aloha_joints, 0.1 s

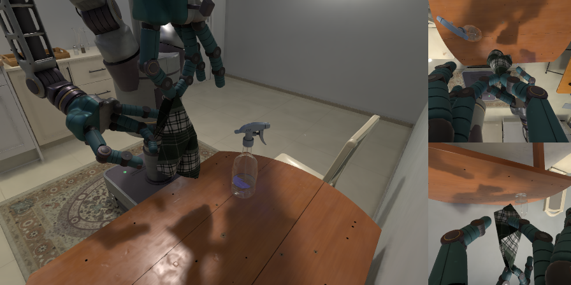R joints 40 31 -15 133 108 58 90, 587 -428 957, 83 30 -47, -34 94 1, 43, tips 0 -37 232, 37 164 206, 0 34 235, -37 164 206. L joints -42 63 4 52 -18 80 138, 663 -356 1154, 1 0 -100, -2 -100 0, 0, tips 0 16 232, 37 -124 232, 0 -12 236, -37 -124 232. Torso joints 120. Camera 1115 -720 1354, -56 64 -53, 74 67 2
[-0.734, 1.097, 0.065, 0.903, -0.315, 1.393, 2.411, 0.00, 0.000, 0.016, 0.232, 0.037, -0.124, 0.232, 0.000, -0.012, 0.236, -0.037, -0.124, 0.232, 0.701, 0.548, -0.265, 2.317, 1.883, 1.005, 1.563, 0.22, 0.000, -0.037, 0.232, 0.037, 0.164, 0.206, 0.000, 0.034, 0.235, -0.037, 0.164, 0.206, 0.120]

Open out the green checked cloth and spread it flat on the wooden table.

[-0.734, 1.097, 0.065, 0.902, -0.315, 1.393, 2.411, 0.00, 0.000, 0.002, 0.226, 0.037, -0.124, 0.232, 0.000, 0.009, 0.226, -0.037, -0.124, 0.232, 0.701, 0.548, -0.265, 2.316, 1.883, 1.004, 1.563, 0.22, 0.000, -0.037, 0.232, 0.037, 0.164, 0.206, 0.000, 0.035, 0.235, -0.037, 0.164, 0.206, 0.120]
